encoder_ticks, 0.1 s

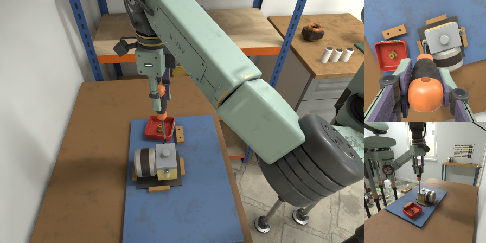R joints -27 120 72 86 59 108 -43, 666 -191 259, 0 0 -100, 43 90 0, 31. Torso joints 618. Camera 710 239 632, -16 -67 -73, -97 23 0
1737,3417,2866,3024,2725,3274,1561,31,618

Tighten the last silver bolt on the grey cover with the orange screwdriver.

1728,3420,2868,3029,2720,3270,1235,20,619
